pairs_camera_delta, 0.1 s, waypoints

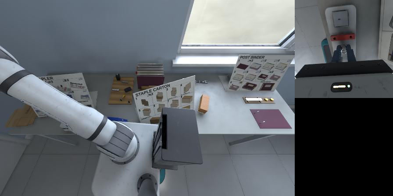R -488 184 769, 0 53 85, 3 -85 53, 16. Base. Head -85 58. Camera 793, 0 -53 -85

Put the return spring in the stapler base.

position x=+0 y=+3 z=+4 grip=-3 | base forward=+0 left=+0 turn_left=+0.0 | head pan=+0.7 tilt=+0.1
